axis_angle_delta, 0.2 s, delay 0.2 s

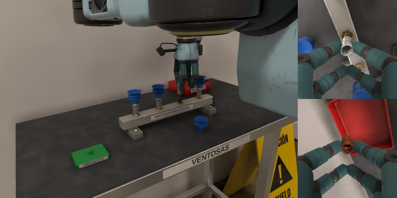R 664 -208 151, 31 1 -95, -90 34 -28, 10, tips 19 -13 130, 19 13 130, -19 6 127, -19 -6 127. L 453 -38 111, 0 0 -100, 94 -34 0, 10, tips 19 13 130, 19 -14 130, -19 -6 128, -19 6 128. Base. Camera -96 381 333, 83 -43 -36, -48 -88 -5

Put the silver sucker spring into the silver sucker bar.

right gripper: 0.0; thumb: 0.0 1.2 -0.5; index: 0.0 -1.9 -0.9; middle: 0.0 -1.0 -0.5; ring: 0.0 1.0 -0.5
left position: 0.0 0.0 -1.6; gripper: 0.0; thumb: 0.0 -1.1 -0.4; index: 0.0 1.8 -0.8; middle: 0.0 1.0 -0.5; ring: 0.0 -1.0 -0.5
base: 0.0 0.0 0.0
